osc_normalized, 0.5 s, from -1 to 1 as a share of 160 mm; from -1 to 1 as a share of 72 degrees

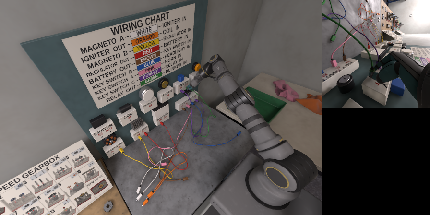R 633 -164 242, 63 2 -78, -16 98 -10, 0, tips 15 31 103, 14 50 104, 6 38 53. Base. Camera 125 401 800, 60 -40 -69, -62 -78 -8

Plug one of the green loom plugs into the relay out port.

[0.041, -0.002, -0.001, 0.000, 0.000, 0.000, 1.00, 0.018, 0.003, -0.004, 0.000, 0.000, 0.000, 0.000, 0.000, 0.000, 0.000, 0.000, 0.000]
